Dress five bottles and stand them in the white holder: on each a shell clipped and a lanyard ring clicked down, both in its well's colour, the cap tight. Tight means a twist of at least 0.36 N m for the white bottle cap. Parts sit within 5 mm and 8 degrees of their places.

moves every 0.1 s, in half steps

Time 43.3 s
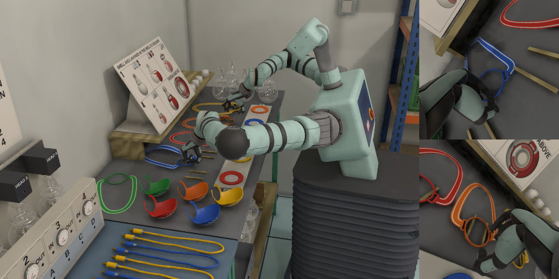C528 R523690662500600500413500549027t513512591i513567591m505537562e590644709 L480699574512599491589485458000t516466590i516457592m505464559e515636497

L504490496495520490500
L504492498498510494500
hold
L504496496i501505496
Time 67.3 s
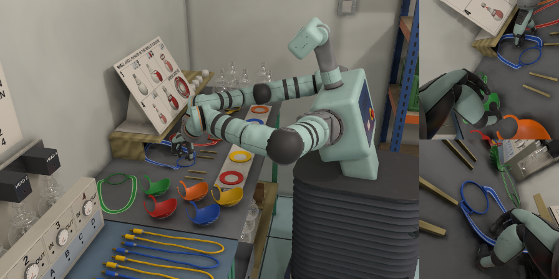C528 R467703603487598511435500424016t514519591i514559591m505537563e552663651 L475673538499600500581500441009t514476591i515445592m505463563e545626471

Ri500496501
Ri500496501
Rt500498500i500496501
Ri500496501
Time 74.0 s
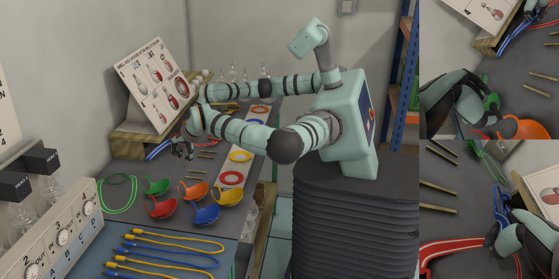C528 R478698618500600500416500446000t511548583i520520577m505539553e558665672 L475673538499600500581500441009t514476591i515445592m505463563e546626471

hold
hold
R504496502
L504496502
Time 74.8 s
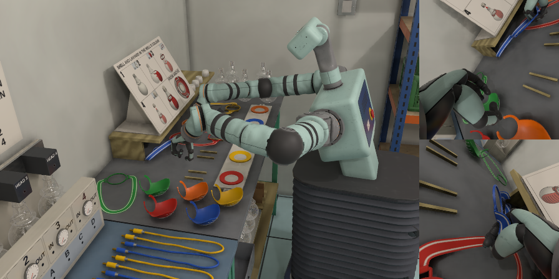C528 R479698618501600500416500446000t511548583i520520577m505539553e558665672 L475673538499600500581500441009t514476591i515445592m505463563e546626471

R514496507
R513496509
R513496509
R516496507500500502500
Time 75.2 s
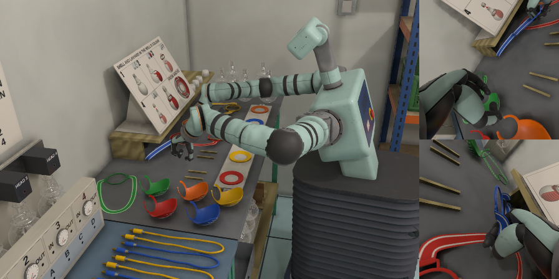C528 R481698619501600500416501446000t511548583i520520577m505539554e559665675 L475673538500600500581500441009t514476591i515445592m505463563e546626471

R515496509
R515494511e505498512
R515494509m500499499
R515496509
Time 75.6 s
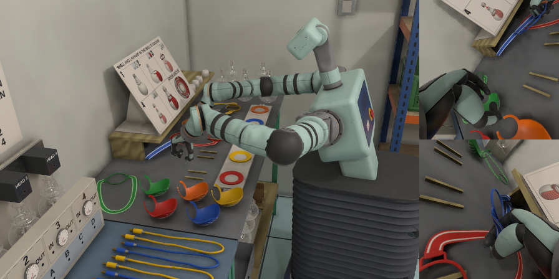C528 R483698620501600500416501446000t511548583i520520577m505540555e560665677 L475673538500600500581500441009t514476591i515445592m505463563e546626471

R515496511i500499499
R515494509m500499499
R517494509
R517494511m500499499
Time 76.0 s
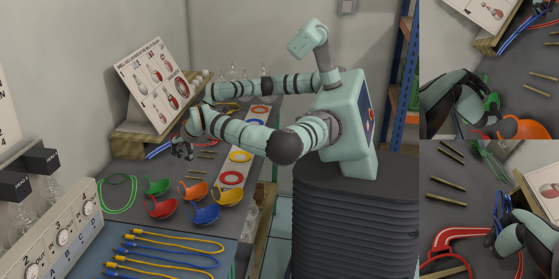C528 R485698621501600500416501446000t512548583i520520577m505541556e561665679 L475673538500600500581500441009t514476591i515445592m505463563e546626471

R517494511m501499499
R517494511
R517494511m500498499
R517494511m500498499
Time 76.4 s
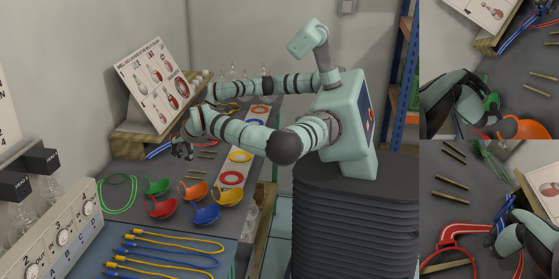C528 R487698622501600500416501446000t512548583i520521577m505543558e563666681 L474673538500600500581500441009t514476591i515445592m505463563e546626471

R519494513m500498499
R519494513
R519494511
R519494511
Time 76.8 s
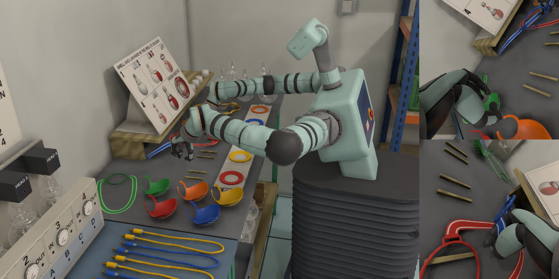C528 R489698624501600501416501446000t512548583i520520577m505543558e564666684 L475673538500600500581500441009t514476591i515445592m505463563e546626471

R517494511
R510496505t506506493i500501502m500499499
R508498504t505503496i499503504m500500498
R510498505t505500498i499506506
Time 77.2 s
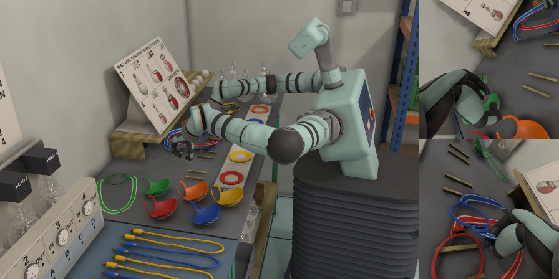C528 R492698626500600500416500446000t512549583i520520576m505541557e566666686 L475672539499600500581500441009t514476591i515445592m505463563e546626471

R512496507t504497501i498508508m500500498
R514496507t504496501i498509508m500499499
R514496507
R512496507m500498499
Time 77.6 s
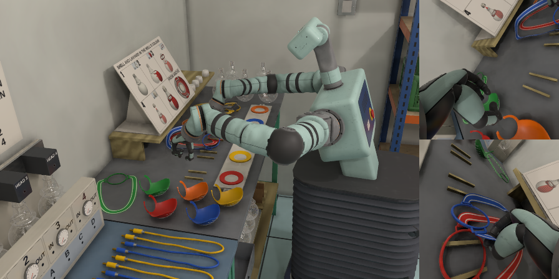C528 R494698627500600500416500446000t512547584i520522577m505541555e568667688 L475672538499600500581500441009t514476591i515445592m505463563e546626471

R512498507
R512498507
R512496507m501499499
R512496507
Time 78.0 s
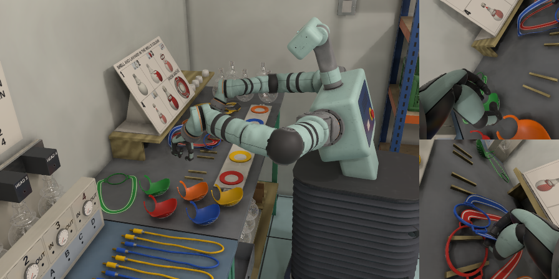C528 R496698628500600500416500446000t512546584i520522577m505539554e569667690 L475673538499600500581500441009t514476591i515445592m505463563e546626471

R512496505m500499499
R514496505
R514498507
R512498507
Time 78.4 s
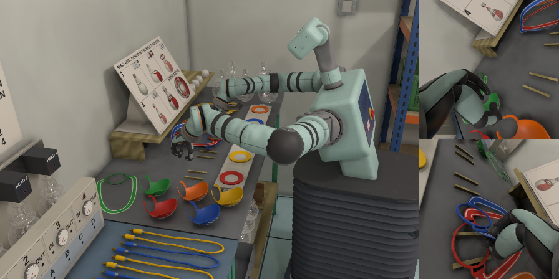C528 R498698630500600500416500446000t512546584i520522577m505538553e571667692 L475673538499600500581500441009t514476591i515445592m505463563e546626471

R512496507
R512496507
R512496507
R512496507
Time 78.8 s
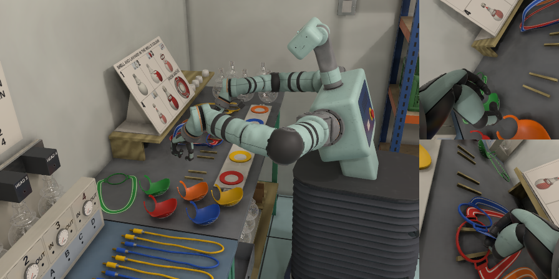C528 R500698631500600500416500446000t512546584i520522577m505538553e573667694 L475673538499600500581500441009t514476591i515445592m505463563e546626471

R512496507
R512498505
R508498502
hold
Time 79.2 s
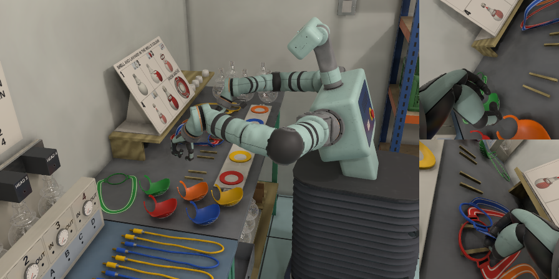C528 R502698632500600500416500446000t512546584i520522577m505538553e574667695 L475673538499600500581500441009t514476591i515445592m505463563e546626471

hold
hold
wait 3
R500482498
R498468496
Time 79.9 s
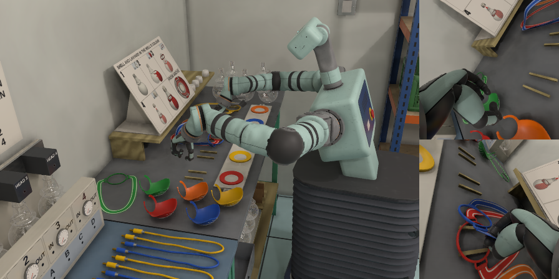C528 R502696632500600500416500446000t512546584i520522577m505538553e573666695 L475673538499600500581500441009t514476591i515445592m505463563e546626471

R500464496
R500466496
R498466494
R499468490
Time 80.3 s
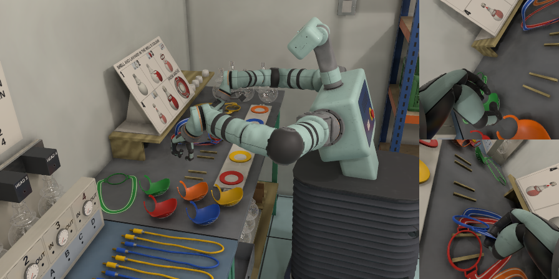C528 R501689630500600500416500446000t512546584i520522577m505538553e571661694 L475673538499600500581500441009t514476591i515445592m505463563e546626471

R495476480500498500500
R490484469t505499500i499507508
R488488463500498500500t505501498i499505506
R487492459t505504496i499503505
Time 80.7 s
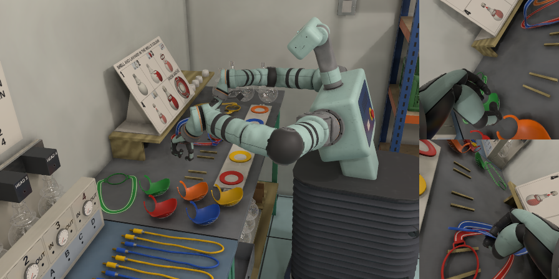C528 R498686623500600500416500445000t512547584i521522577m505538553e567659690 L475673538499600500581500441009t514476591i515445592m505463563e546626471

R487492457500496502500t506506494i499501503
R487494457t507508492i500500501
R487492457500498502500t507509490i500499499
R487492457500496500500
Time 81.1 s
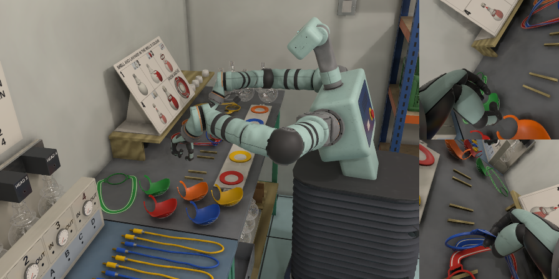C528 R495685613500600500418500443000t513549583i521520576m505538553e561658682 L475673538499600500581500441009t514476591i515445592m505463563e546626471

R487494457t506508491
R487494457498498502500t505505494i499502503m500500499
R487492457498498502500t505502498i499504506
R489492459500496502500t504498500i498507508
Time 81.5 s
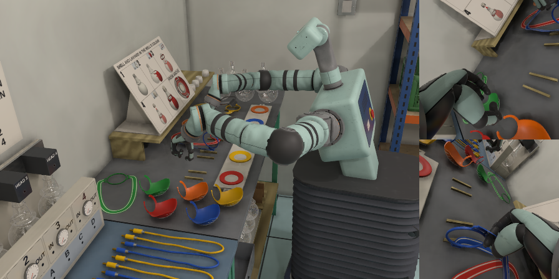C528 R491684603500600500419500441000t512548583i520521577m505538552e556656673 L475673538499600500581500441009t514476591i515445592m505463563e546626471

R496494476i499506507
R500496494t505500498i499505506
Rt505499499i499506506
Rt504497501i498508508
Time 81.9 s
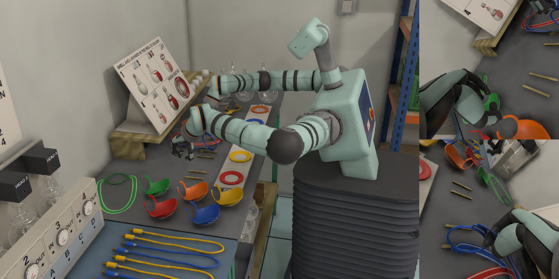C528 R490684601500600500420500440000t512547584i521521577m505538552e555656670 L475673538499600500581500441009t514476591i515445592m505463563e545626471

hold
Rt504497500m500500501
hold
hold
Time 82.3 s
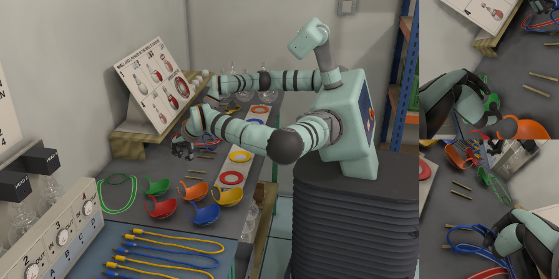C528 R490684601500600500420500440000t512546584i521521577m505538553e555656670 L475673538499600500581500441009t514476591i515445592m505463563e546626471

hold
hold
hold
hold
